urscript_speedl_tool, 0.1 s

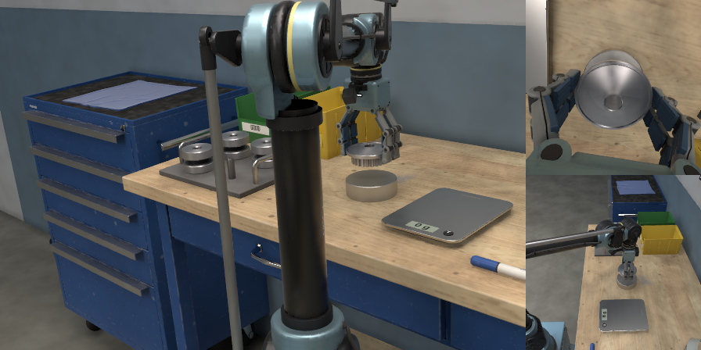R 185 475 1448, 1 100 0, -70 0 71, 95. Camera 570, -3 33 94, 100 9 0

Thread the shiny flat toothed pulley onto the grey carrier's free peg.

speedl(in_tool([0.000, 0.000, 0.000, 0.00, 0.00, 0.00]), a=5)
rq_move(86)
